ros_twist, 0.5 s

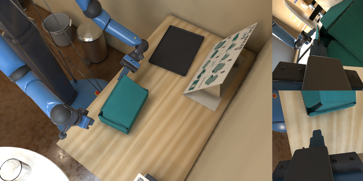R 435 -247 954, 15 30 -94, 99 -6 13, 0. L 441 30 924, -9 -99 -13, 88 -1 -47, 2. Base. Camera 814 -454 1912, -24 41 -88, 90 44 -4

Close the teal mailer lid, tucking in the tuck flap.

right_twist: {linear: {x: 0.000, y: 0.000, z: 0.000}, angular: {x: 0.00, y: 0.00, z: 0.00}}
right_gripper: {position: 0.000}
left_twist: {linear: {x: 0.002, y: 0.000, z: -0.022}, angular: {x: 0.01, y: -0.32, z: 0.00}}
left_gripper: {position: 0.000}
cmd_vel: {linear: {x: 0.000, y: 0.000}, angular: {z: 0.000}}
